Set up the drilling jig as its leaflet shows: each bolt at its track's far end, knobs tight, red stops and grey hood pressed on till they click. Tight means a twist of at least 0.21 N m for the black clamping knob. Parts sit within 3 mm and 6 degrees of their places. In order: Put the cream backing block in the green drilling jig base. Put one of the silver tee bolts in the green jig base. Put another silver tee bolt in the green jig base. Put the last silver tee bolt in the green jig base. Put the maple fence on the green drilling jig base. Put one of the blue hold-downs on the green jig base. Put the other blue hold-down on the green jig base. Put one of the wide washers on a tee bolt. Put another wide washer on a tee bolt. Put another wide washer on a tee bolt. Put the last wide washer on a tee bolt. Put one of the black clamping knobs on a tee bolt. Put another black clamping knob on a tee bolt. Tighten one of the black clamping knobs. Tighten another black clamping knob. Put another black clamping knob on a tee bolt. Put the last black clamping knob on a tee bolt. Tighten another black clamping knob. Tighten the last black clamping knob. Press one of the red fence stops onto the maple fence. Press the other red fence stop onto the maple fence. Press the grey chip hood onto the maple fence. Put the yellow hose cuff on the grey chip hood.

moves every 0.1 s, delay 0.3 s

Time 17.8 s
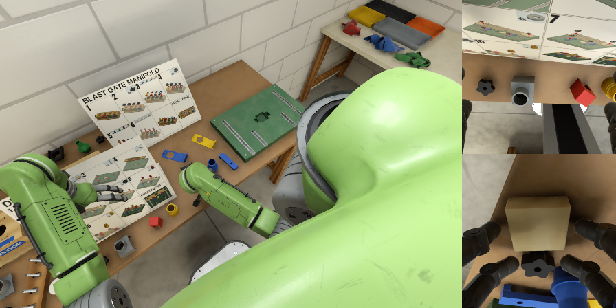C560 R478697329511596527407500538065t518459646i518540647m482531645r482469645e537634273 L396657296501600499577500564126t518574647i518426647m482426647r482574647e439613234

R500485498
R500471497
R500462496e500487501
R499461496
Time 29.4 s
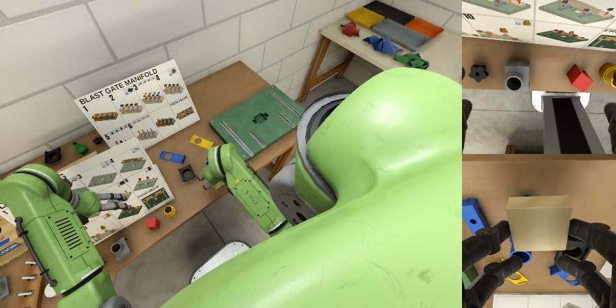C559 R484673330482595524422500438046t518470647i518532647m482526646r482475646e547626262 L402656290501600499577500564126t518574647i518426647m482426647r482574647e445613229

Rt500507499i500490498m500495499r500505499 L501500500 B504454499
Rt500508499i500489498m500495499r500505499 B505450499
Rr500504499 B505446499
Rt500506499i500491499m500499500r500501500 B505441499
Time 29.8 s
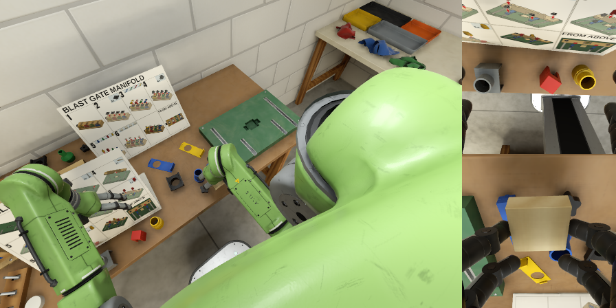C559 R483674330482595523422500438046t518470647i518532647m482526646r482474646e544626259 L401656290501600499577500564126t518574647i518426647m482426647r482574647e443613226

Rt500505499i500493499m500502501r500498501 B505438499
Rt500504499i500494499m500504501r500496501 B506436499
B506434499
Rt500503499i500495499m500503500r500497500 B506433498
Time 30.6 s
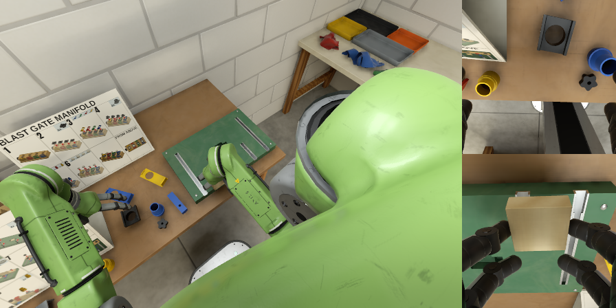C559 R483674330481595523422500438046t518470647i518532647m482526646r482474646e543626258 L401656289501600499577500564126t518574647i518426647m482426647r482574647e441613225

Rt500508499i500488498m500494499r500506499 B505438499
Rt500509498i500487497m500493498r500507498 B505441499
Rt500508498m500496499r500504499 B505444499
Rt500506498i500490498m500501500r500499500 B505448499
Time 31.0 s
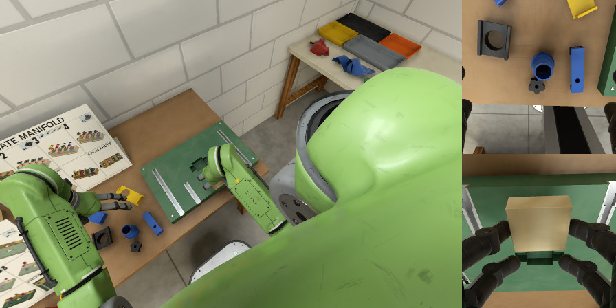C560 R483674329481595523422500438046t518470646i518532647m482526646r482475646e543626258 L401656289501600499577500564126t518574647i518426647m482426647r482574647e441613225

Rt500505499i500492499m500503501r500497501 B505452499
Rt500505499i500494499m500504501r500496501 B504457499
Rt500504499m500504501r500496501 B503463499
Rt500504500i500495499r500496501 B503469499
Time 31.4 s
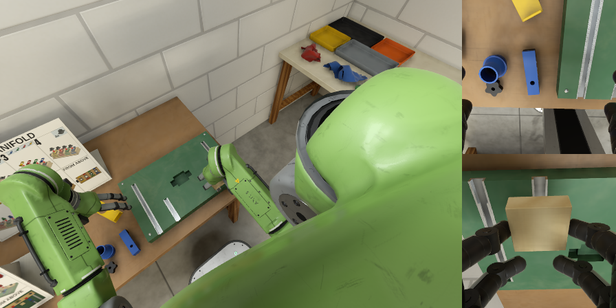C560 R483674330481595523422500438046t518470646i518532647m482522645r482478645e545626260 L401656289501600499577500564126t518574647i518426647m482426647r482574647e443613227

Rm500503501 B503475500
Rt500506499i500492499m500499500r500501500 B502481500
Rr500503500 B501487500
Rt500505499i500493499m500499500r500501500
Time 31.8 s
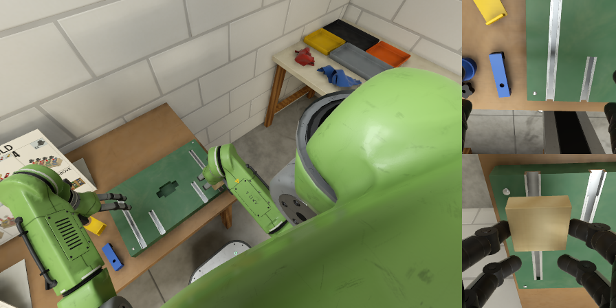C560 R482674329481595523422500438046t518469647i518532647m482526646r482474646e544626259 L401656289501600498577500564126t518574647i518426647m482426647r482574647e442613226

Rt500504499i500494499m500501500r500499500
Rt500503499i500495499m500502500r500498500
Rr500498500
Rm500502500r500498500
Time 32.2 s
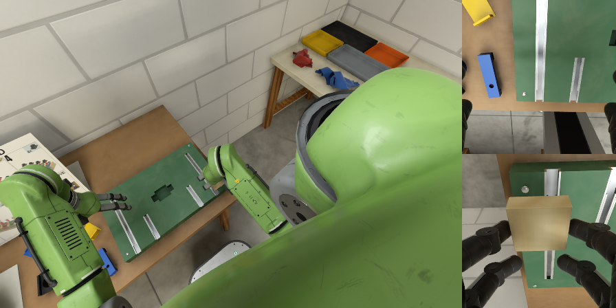C560 R482674329481595523422500438046t518470647i518532647m482525646r482475646e545626260 L401656289501600498577500564126t518574647i518426647m482426647r482574647e443613227

Rt500505499i500493499m500499500r500501500
Rt500508499i500489498m500494499r500506499
Rt500510498i500486497m500492498r500508498
Rt500508499i500488498m500495499r500505499
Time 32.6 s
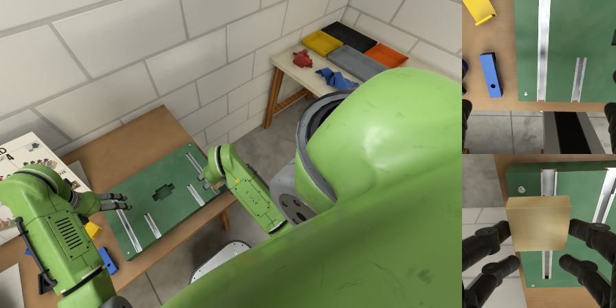C559 R483674330481595523422500438046t518470647i518532647m482527646r482473646e546626261 L401656289501600499577500564126t518574647i518426647m482426647r482574647e444613228

Rt500506499i500490498m500501500r500499500
Rt500505499i500492499m500504501r500496501
R495500499t500504499i500493499m500505501r500495501 L503502495
R483503498501500500500i500494499r500496501 L511507486
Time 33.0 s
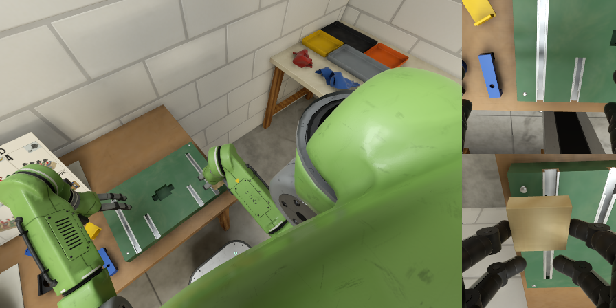C560 R483674330481595523422500438045t518470647i518532647m482521645r482479645e545626260 L401656289501600499577500564126t518574647i518426647m482426647r482574647e444613228

R469505496502500500500t500503499i500495499m500503501 L519512476
R455505495502500501500r500498500 L523514471
R446505493502500501500r500498500 L521514473
R442506492503500501500m500501500 L515512479
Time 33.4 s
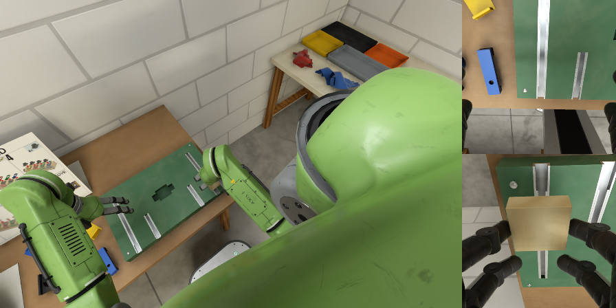C560 R478675329482595524422501438046t518470647i518532647m482525646r482475646e545627263 L404658286501600499577500564126t518574647i518426647m482426647r482574647e446614225

R442507493503500501500t500505499i500493499m500499500r500502500 L510508487
R442507494502500501500t500506499i500491498m500497499r500504499e460509520 L504504494e503500495
R445508495502500501500t500507499i500490498m500496499r500504499
R452508496502499501500t500506499i500492499m500498500r500502500
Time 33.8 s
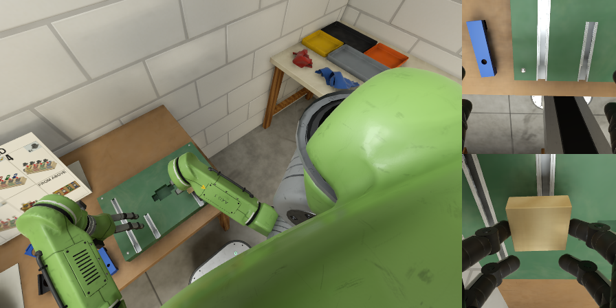C559 R455677327481594528422503438046t518470647i518532647m482527646r482473646e535630275 L411663276501600499577500564126t518574647i518426647m482426647r482574647e454617214

R464508496502499501500t500505499i500493499m500501500r500499500
R480510497t500504499i500494499r500498501
R492510498i500494499m500503500r500497500
R498506499t500503499i500495499
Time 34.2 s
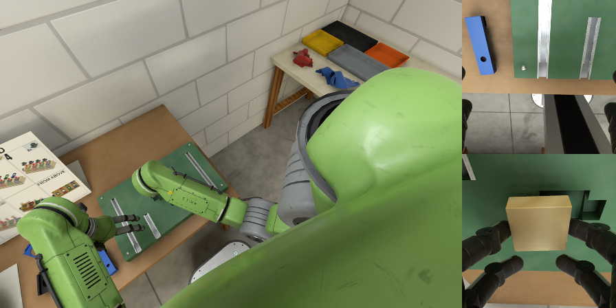C560 R432681324481593532422505438046t518470647i518532647m482524646r482476645e516632282 L412663275501600499577500564126t518574647i518426647m482426647r482574647e456616212

R500503499r500498500
R501500500500500501500t500504499i500494499r500500501
R501500500t500507499i500490498m500495500r500505500
Rt500510498i500486497m500492498r500508498
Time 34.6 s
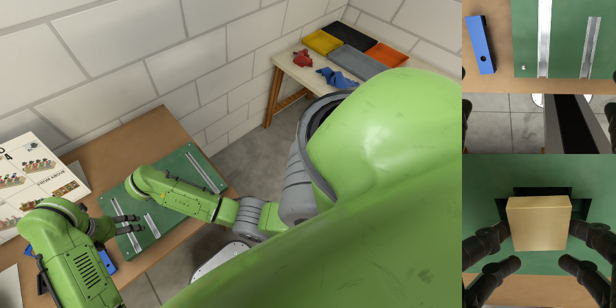C559 R429684324481593532422505438046t518470647i518532647m482527646r482474646e514632282 L412663275501600499577500564126t518574647i518426647m482426647r482574647e455616212

Rt500509498i500487497r500506498
R501499499t500506499i500490498m500499500r500501500
Rt500505499i500492499m500504501r500497501
R501498499t500504499i500493499m500505501r500495501 L502498499
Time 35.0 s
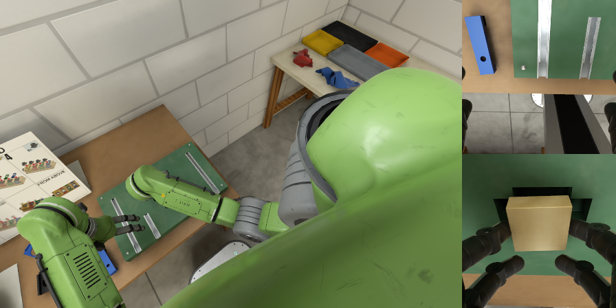C560 R429684324480593532422505438045t518470647i518532647m482521645r482479645e514632282 L412663275501600499577500564126t518574647i518426647m482426647r482574647e455616212

R501497499t500504499i500494499m500505501r500495501 L502497500
Rt500503499i500495499m500504501r500496501
L501499499
hold
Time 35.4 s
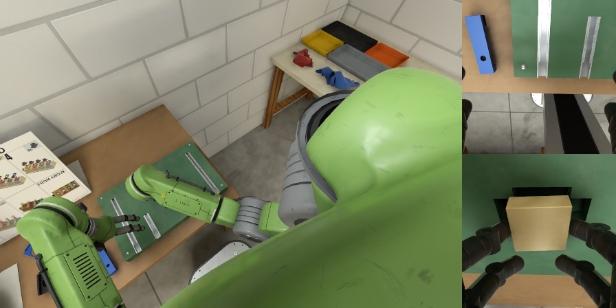C559 R429683324480593532422505438046t518470647i518532647m482524645r482476646e514632282 L412662275501600499577500564126t518574647i518426647m482426647r482574647e455616212

Rt500505500i500492499m500498500r500502500 L501499499
Rt500508499i500489498m500495499r500505499
R501502499499500499500i500490498r500504499
R501505498498500499500t500506499i500492499m500499500r500501500
R501506498498500499500t500505499i500493499m500502500r500498500
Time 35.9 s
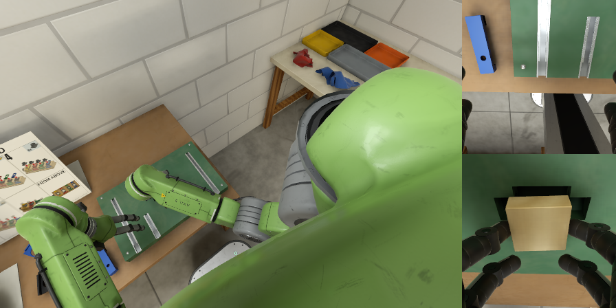C559 R429683324480593532422505438046t518470647i518532647m482525646r482475646e514632282 L413662275501600499577500564126t518574647i518426647m482426647r482574647e455616212

R501504499t500504499i500494499m500503501r500497501
R501502498i500494499m500503500r500497500
R501501496t500503499i500495499m500503500r500497500
R501500495m500502500
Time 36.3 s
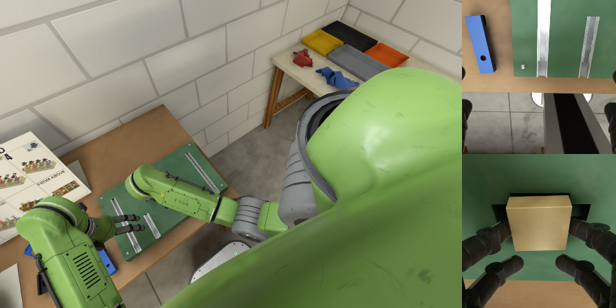C560 R429686323482594530422504438046t518470647i518532647m482524646r482476646e513632283 L413662275501600499577500564126t518574647i518426647m482426647r482574647e455616212

hold
R501501498498500500500t500506499i500494499m500499500r500501500
R501502499496500500500t500510498i500489498m500493499r500507499
R500503500495500500500t500511497i500487497m500491498r500509498
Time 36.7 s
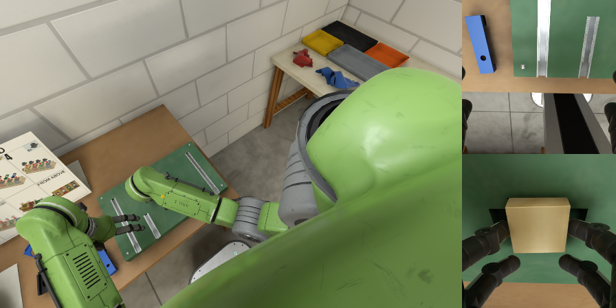C560 R429686322482594530422505438047t518469647i518531647m482527646r482473646e513633282 L413662275501600499577500564126t518574647i518426647m482426647r482574647e455616212

R500503500496500500500t500510498i500489498m500495499r500506499
R501503500496500500500t500508498i500493498m500501500r500499500
R501503500497500500500t500507499i500495499m500504501r500496501
R500504500t500506499i500495499m500505501r500495501
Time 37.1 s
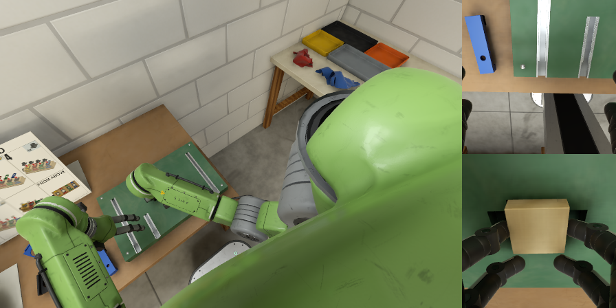C560 R429687322482595525422501438045t518469647i518530647m482520644r482480645e512632283 L413662275501600499577500564126t518574647i518426647m482426647r482574647e455616212

R500504500t501505499i500495499m500504501r500496501
R500504500t501505499i500496500m500504501r500496501
R501504500
Rt500505499m500501500r500499500
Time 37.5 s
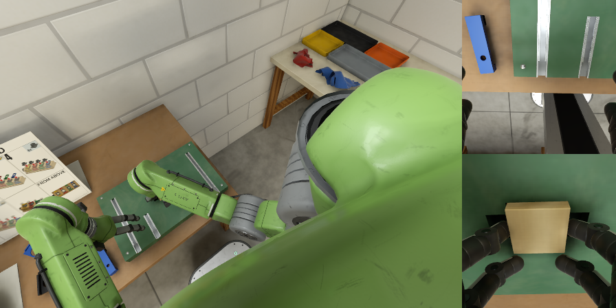C560 R429688323482596522422500438046t518469647i518531647m482524645r482476646e512632284 L413662275501600499577500564126t518574647i518426647m482426647r482574647e455616212

Rt500506499i500494499m500499500r500501500
Ri500493499m500498500r500502500
hold
Rt500504499i500495499
